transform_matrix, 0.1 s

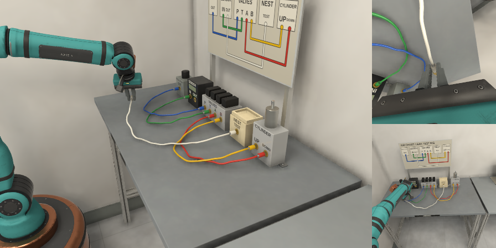R 601 39 83, 16 38 -91, -92 39 0, 13. Camera 309 -1165 558, 37 81 -45, 90 -43 -4
matrix: -0.356 -0.921 0.156 0.601 -0.840 0.389 0.379 0.039 -0.410 0.003 -0.912 0.083; gripper: 0.013

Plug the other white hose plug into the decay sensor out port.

matrix: -0.533 -0.810 0.244 0.645 -0.740 0.586 0.330 0.018 -0.410 -0.004 -0.912 0.082; gripper: 0.000
